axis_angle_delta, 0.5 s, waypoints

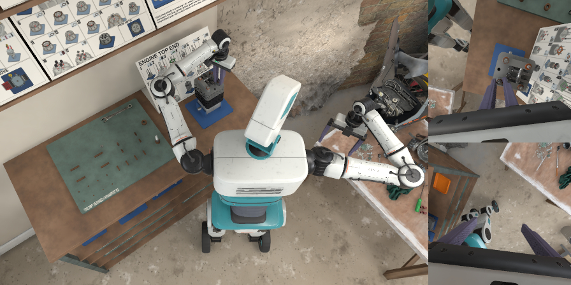R 196 -388 179, -18 10 -98, -50 -87 0, 128. L 501 132 259, 0 0 -100, 52 86 0, 18. Base. Camera -430 190 1465, 45 -2 -89, -1 -100 2

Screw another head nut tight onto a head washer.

right position: 0.0 0.0 0.0
left position: 0.0 0.0 0.0; rotation: 0.00 0.00 1.00 51.6
base: 0.0 0.0 0.0
